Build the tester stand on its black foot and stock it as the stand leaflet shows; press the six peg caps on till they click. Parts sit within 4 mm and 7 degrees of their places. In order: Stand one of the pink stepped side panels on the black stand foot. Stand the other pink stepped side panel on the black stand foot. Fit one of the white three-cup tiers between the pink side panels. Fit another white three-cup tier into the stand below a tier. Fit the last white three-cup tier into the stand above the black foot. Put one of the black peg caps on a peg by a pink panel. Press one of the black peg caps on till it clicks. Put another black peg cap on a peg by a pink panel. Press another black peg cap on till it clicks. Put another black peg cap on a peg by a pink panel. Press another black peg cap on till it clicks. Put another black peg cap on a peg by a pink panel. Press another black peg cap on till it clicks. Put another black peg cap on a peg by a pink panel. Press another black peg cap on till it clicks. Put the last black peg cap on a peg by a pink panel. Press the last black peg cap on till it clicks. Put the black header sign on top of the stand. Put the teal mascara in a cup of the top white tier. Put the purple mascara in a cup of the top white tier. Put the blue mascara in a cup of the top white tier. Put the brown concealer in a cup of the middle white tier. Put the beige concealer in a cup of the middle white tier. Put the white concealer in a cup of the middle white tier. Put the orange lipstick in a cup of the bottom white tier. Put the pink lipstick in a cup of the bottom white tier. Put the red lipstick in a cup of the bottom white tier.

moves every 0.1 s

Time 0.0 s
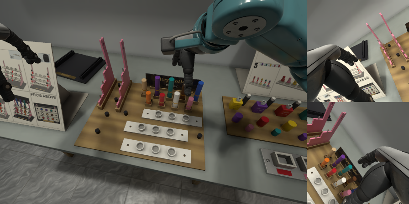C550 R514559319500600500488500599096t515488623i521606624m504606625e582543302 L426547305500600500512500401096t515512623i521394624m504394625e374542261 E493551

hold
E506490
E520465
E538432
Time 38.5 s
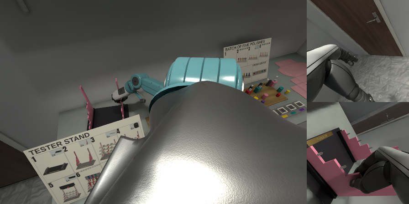C549 R449653381486592536403494476000t515540624i519555625m505555625e531597326 L376548206500600500595500467096t515512623i521394624m504394625e404548144 E429550

R500504498
R501504498
R501506500498500499500
R500509502496500499500
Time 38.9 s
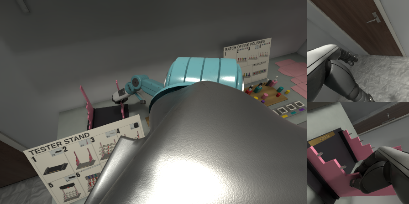C549 R449655380486593534403495476000t515540624i519555625m505555625e531597326 L376548206500600500595500467096t515512623i521394624m504394625e404548144 E429550

R499511505496500499500
R499512506496500499500
R499507504
hold
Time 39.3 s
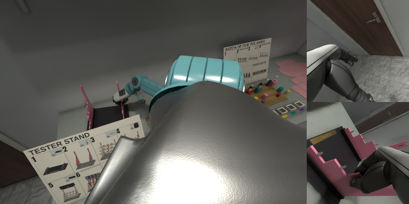C549 R449659382487595530403494476000t515540624i519555625m505555625e526597328 L376548206500600500595500467096t515512623i521394624m504394625e404548144 E429550

R500500500
hold
Rt503528487
Rt501515495i501489496m500495498
Rt501500500i500499500m500499500
Rt500499500i500501500m500501500
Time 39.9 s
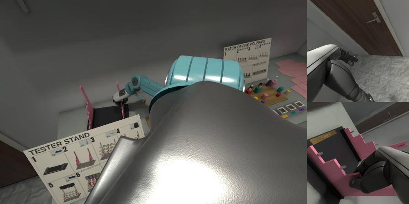C549 R448659382487595530403494476002t515538624i519556626m505555626e526597328 L376548206500600500595500467096t515512623i521394624m504394625e404548144 E429550

Rt500499500i499501500m500502500
Rt500499499i499502499m500502499
Rt500498499i499503499m500503499
Rt500491500i500509500m500508500
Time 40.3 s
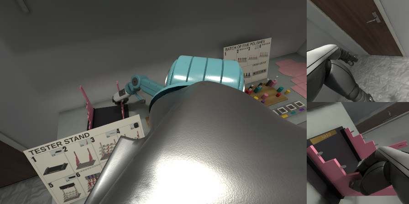C549 R449659382487595530403494476007t515536624i518558625m505558624e526597328 L376548206500600500595500467096t515512623i521394624m504394625e404548144 E429550

Rt500491500i502508500
hold
hold
R500496500i501500500
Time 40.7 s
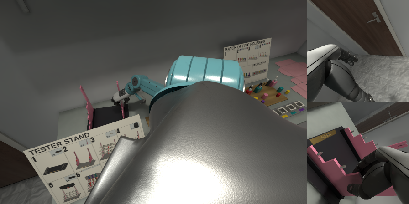C549 R448659382487595530403494476022t515528624i520566625m505565625e526597328 L376548206500600500595500467096t515512623i521394624m504394625e404548144 E429550

R500489500
R501481499
R501473497
R504473489
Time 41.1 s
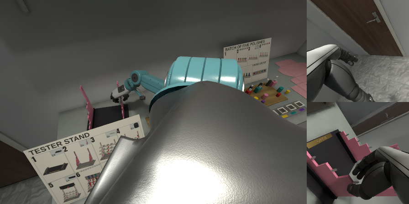C549 R449649380487595530403495476022t515528624i521565625m505565625e532595329 L376548206500600500595500467096t515512623i521394624m504394625e404548144 E429550

R509479479499501500500
R520490477498501500500
R533500486497502499500
R537505496497502499500
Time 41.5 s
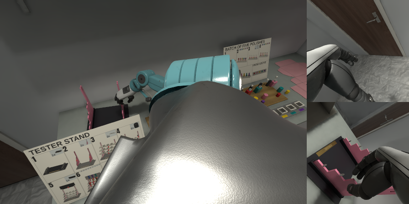C549 R459647374489595528402495479022t515528624i521565625m505565625e541594325 L376548206500600500595500467096t515512623i521394624m504394625e404548144 E429550

R531506501497501500500
R520505502498501500500
hold
hold
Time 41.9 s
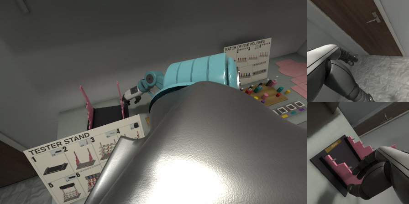C549 R466649374489596526402494480022t515528624i521565625m505565625e547593323 L376548206500600500595500467096t515512623i521394624m504394625e404548144 E429550

hold
R500500500t500499501i500502501
Rt500491503i499512503m500492494
Rt500477502i497526502m500481477
Rt501470500i496533499m501480461
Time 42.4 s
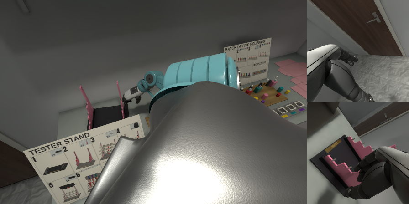C549 R466649374489596526402494480038t515514627i519584628m506550610e547593323 L376548206500600500595500467096t515512623i521394624m504394625e404548144 E429550

Rt500470497i497526496m500489463
Rt500480497i498516496m501497474
Ri498507498m501500488
Rt500496499m501499494
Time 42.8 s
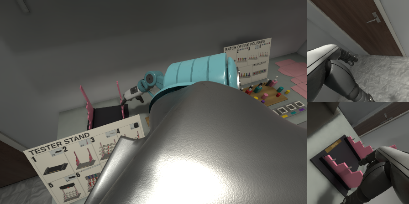C549 R466649374489596526402494480070t515489623i516604624m506544576e547593323 L376548206500600500595500467096t515512623i521394624m504394625e404548144 E429550

Rm500500497
hold
hold
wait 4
R512502495499500499500t500505501i499489502
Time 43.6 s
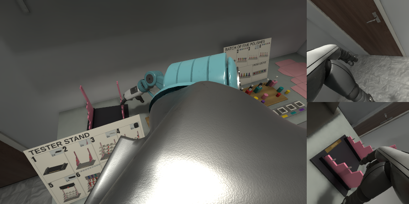C549 R467649374489596526402494480071t515488623i516605624m506544574e547593323 L376548206500600500595500467096t515512623i521394624m504394625e404548144 E429550

R525504490498501499500t500510501i499483502e516499485
R539506484497502499500t500512501i499484501
R547506480497503499500t500513500i500489500
R552508478497503499500t500512500i500489500
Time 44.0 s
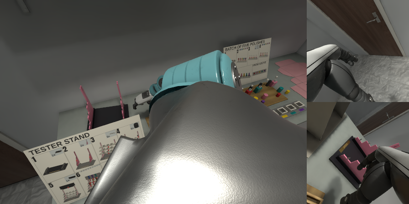C549 R484651366491597522402495483047t515503624i515586625m506544574e556591314 L376548206500600500595500467096t515512623i521394624m504394625e404548144 E429550

R554509478496502499500t500512500i500488500
R553510477496502499500t500512500i500489500
R551510476496503499500t500511500i500495500
R551511475496503498500t500501500i500497500
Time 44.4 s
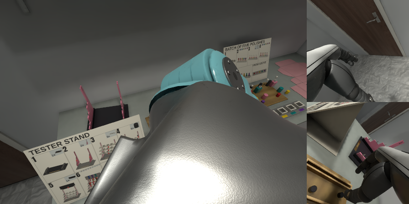C549 R509656355494598516401496488028t515517624i515575626m506544574e570585297 L376548206500600500595500467096t515512623i521394624m504394625e404548144 E429550

R551510475496502498500t501509499i502487498m500500498
R551509477496502499500t500501500i500497500m501500500
R551509479496502499500t500504500m500500501
R552510480496503498500
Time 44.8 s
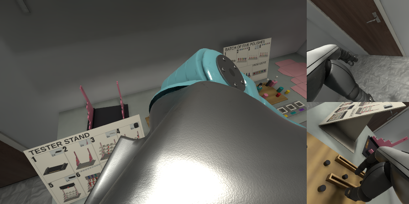C549 R528659346495599512401496490023t515520624i515571625m506544574e574581288 L376548206500600500595500467096t515512623i521394624m504394625e404548144 E429550

R552510479496503498500
R550511478496503499500i500501500
R548511477497502499500
R548511476496502498500
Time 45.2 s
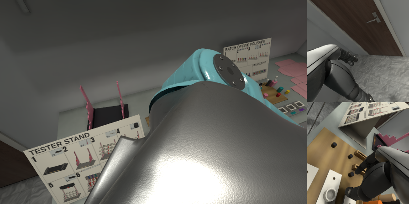C549 R549664336497600507400498494023t515520624i515573626m506544575e576578280 L376548206500600500595500467096t515512623i521394624m504394625e404548144 E429550

R549509475496502498500
R549508475496503498500
R547507477496503499500
R538506483497502499500
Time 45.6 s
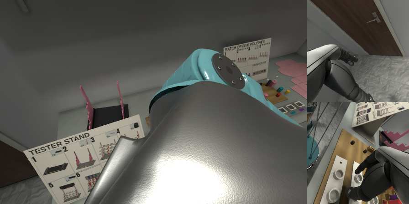C549 R570667326499600501400499499023t515520624i515573626m506544575e577576277 L376548206500600500595500467096t515512623i521394624m504394625e404548144 E429550

R528504490498501499500
R515502496
hold
hold
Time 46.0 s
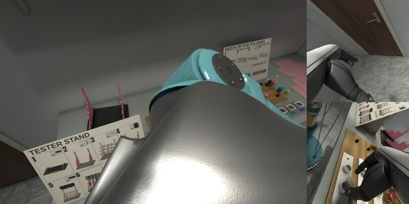C549 R574668325499600500400499499023t515520624i515573626m506544575e577576278 L376548206500600500595500467096t515512623i521394624m504394625e404548144 E429550

hold
hold
Re494509495
Re490515493
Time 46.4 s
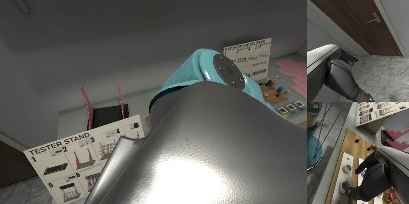C549 R574668324500600500400500499023t515520624i515573626m506544575e576577278 L376548206500600500595500467096t515512623i521394624m504394625e404548144 E429550

Re488517493
Re490513496
hold
hold
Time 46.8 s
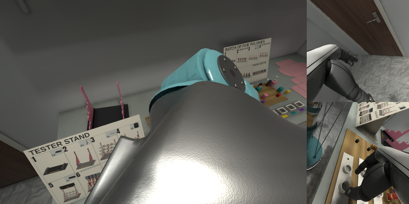C549 R574668324500600500400500499023t515520624i515573626m506544575e573582276 L376548206500600500594500467096t515512623i521394624m504394625e404548144 E429550

hold
R500506501
R500513501
R500519500
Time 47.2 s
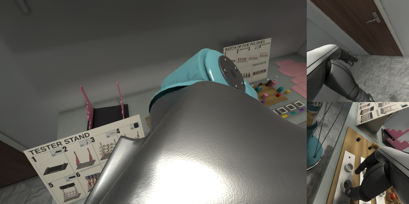C549 R574672325499600500400499499023t515520624i515573626m506544575e571585279 L376548206500600500595500467096t515512623i521394624m504394625e404548144 E429550

R500521500
R500518501
R501512502
R501506501500500499500
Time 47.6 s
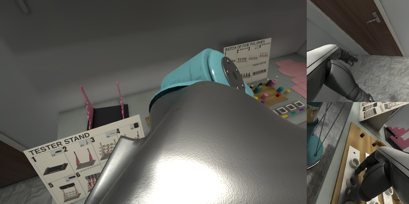C549 R574678325499600500400499499023t515520624i515573626m506544575e569587282 L376548206500600500595500467096t515512623i521394624m504394625e404548144 E429550

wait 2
R500500500
hold
Rt500505500i500494500
hold
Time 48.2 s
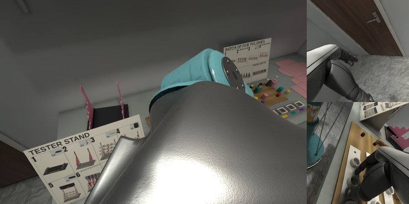C549 R575678325500600500400500499021t515521624i515572626m506544575e569587283 L376548206500600500595500467096t515512623i521394624m504394625e404548144 E429550

Rt500505500i500494500
Rt500504500i500494500
Rt500504500i500494500
Rt500504500i500494500
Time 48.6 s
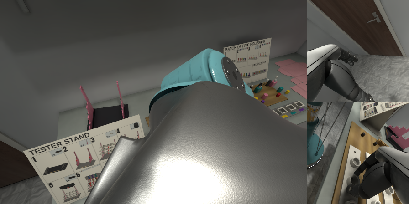C549 R574678325500600500400500499013t515526625i515565626m506544575e569587283 L376548206500600500595500467096t515512623i521394624m504394625e404548144 E429550

Rt500504499i500495498m500500499
Rt500510497i501489496m500500497
Rt501517495i502484494
Ri503484495m500500497
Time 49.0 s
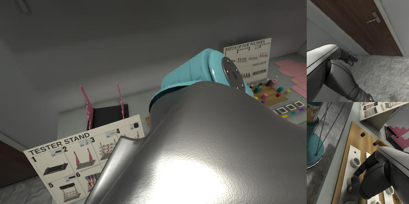C549 R575678325500600500400500499011t515527624i515563625m506544572e569587283 L376548206500600500595500467096t515512623i521394624m504394625e404548144 E429550

Rt502518495i503484495m500500497
Rm500500497
Rm500500497
Rm500500497
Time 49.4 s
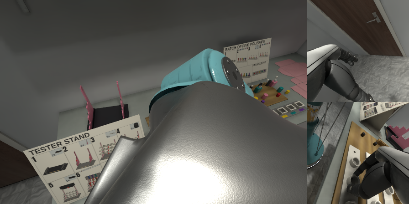C549 R575678325500600500400500499011t515528624i516563625m506544568e569587283 L376548206500600500595500467096t515512623i521394624m504394625e404548144 E429550

hold
R500499500m500500497
R500493501
R498485502m500500497
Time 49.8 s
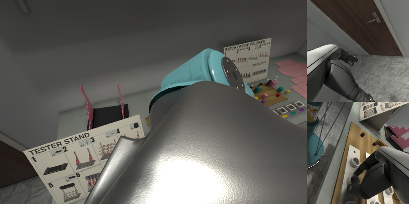C549 R574677325500600500400500499011t515528624i516563625m506544566e570587282 L376548206500600500595500467096t515512623i521394624m504394625e404548144 E429550

R490478506
R479474512
R467475518500501500500m500501499
R458478522500502501500
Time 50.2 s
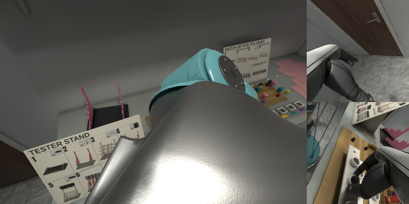C549 R566667330501600500400501500011t515528624i516563625m506544563e572584276 L376548206500600500595500467096t515512623i521394624m504394625e404548144 E429550

R455482526500502501500
R454484528500502501500
R453483527
R452481525500502500500
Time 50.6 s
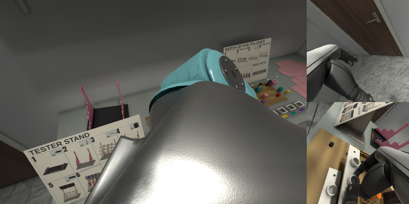C549 R547660341500600500400500502011t515528624i516563625m506545563e571585279 L376548206500600500595500467096t515512623i521394624m504394625e404548144 E429550

R452482522500502500500
R453482522501502501500
R454482524
R455482525500502500500
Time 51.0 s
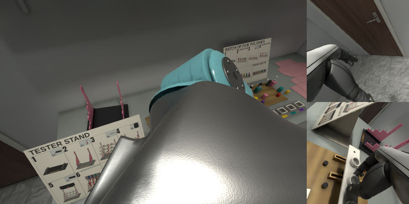C549 R527652351500600500400500505011t515528624i516563625m506545563e568588287 L376548206500600500595500467096t515512623i521394624m504394625e404548144 E429550

R454481525500502500500e487510528
R453481523500502501500
R452484521
R452488521500502500500
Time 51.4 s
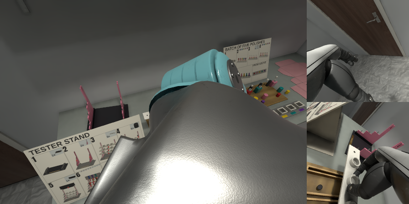C549 R507645361500600500400500507011t515528624i516563625m506545563e563592299 L376548206500600500595500467096t515512623i521394624m504394625e404548144 E429550

R450489520
R448488519501502501500
R447489517501502501500
R448491514
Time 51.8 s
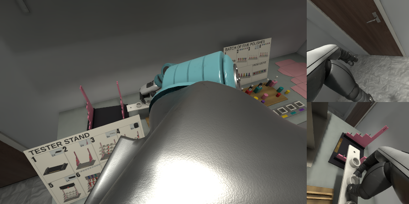C549 R486640369500600500401500510011t515528624i516563625m506545563e552595313 L376548206500600500595500467096t515512623i521394624m504394625e404548144 E429550

R447494512500502500500e465508526
R446497511
R444499510500502501500
R444500509501502501500
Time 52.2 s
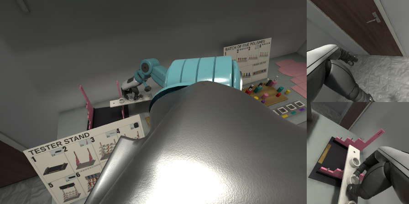C549 R463639374500600499401500513011t515528624i516563625m506545563e537597324 L376548206500600500595500467096t515512623i521394624m504394625e404548144 E429550

R444501506501502500500
R443503504
R444504502500502501500
R447504501e452500503
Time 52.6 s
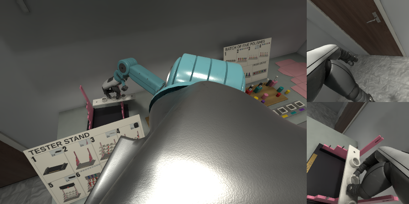C549 R439640376501600500401501515011t515528624i516563625m506545563e518597330 L376548206500600500595500467096t515512623i521394624m504394625e404548144 E429550

R457504500
R468504500501501500500
R483503500
Rt503517495
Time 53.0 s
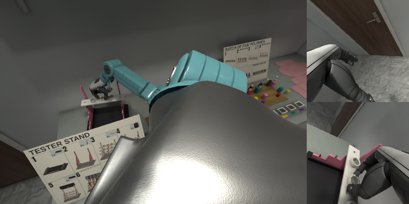C549 R425641377501600500401501517011t515528624i516563625m506545563e505596330 L376548206500600500595500467096t515512623i521394624m504394625e404548144 E429550

R500500500500500501500
hold
hold
R499502503501499500500
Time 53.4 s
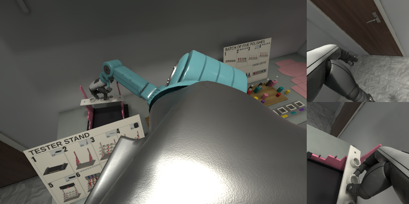C549 R425642377500600500401500517011t516528624i516563625m506545563e504596330 L376548206500600500595500467096t515512623i521394624m504394625e404548144 E429550

R499504506502499500500
R499506507
R499506504501499501500
R499504502
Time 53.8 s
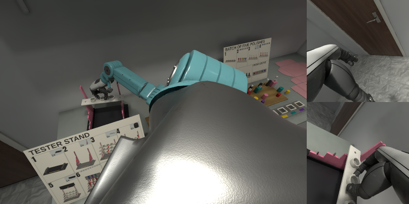C549 R425644379499600502401499515011t516528624i516563625m506545563e503596331 L376548206500600500595500467096t515512623i521394624m504394625e404548144 E429550

hold
hold
hold
hold
R500501500500499500500
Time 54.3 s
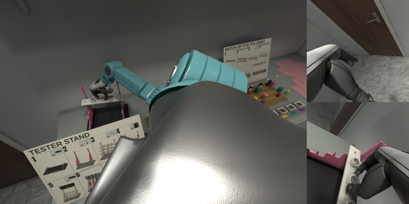C549 R424644379499600502401499515011t516528624i516563625m506545563e503596331 L376548206500600500595500467096t515512623i521394624m504394625e404548144 E429550

R500502500
R499504500
R499506500
R500508500
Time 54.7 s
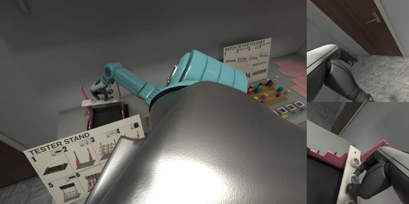C549 R424646379499600502401499514011t516528624i516563625m506545563e503596331 L376548206500600500595500467096t515512623i521394624m504394625e404548144 E429550

R500509500
R500509499
R500506499
hold
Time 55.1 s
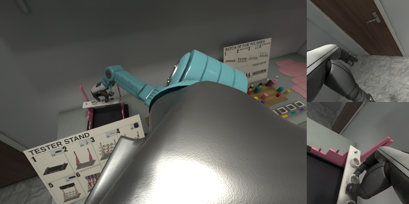C549 R424649379499600502401499514011t516528624i516563625m506545563e502596330 L376548206500600500595500467096t515512623i521394624m504394625e404548144 E429550

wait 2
Rt501509498i501491498
Rt501500500i500499500
Rt500499500i500501500
R501501500t500498500i500501500
Rt500498500i500502500
Rt500498500i500502500
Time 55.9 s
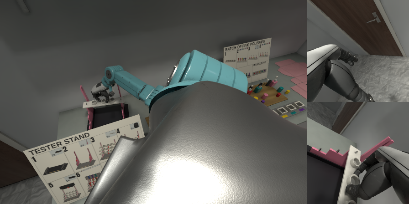C549 R424650379499600502401499514016t516525624i516566626m506545563e502596330 L376548206500600500595500467096t515512623i521394624m504394625e404548144 E429550

R500500500t500494500i500508499m500499504
Rt499496500i499506499m500500506
Rm500500506
Rm500500506
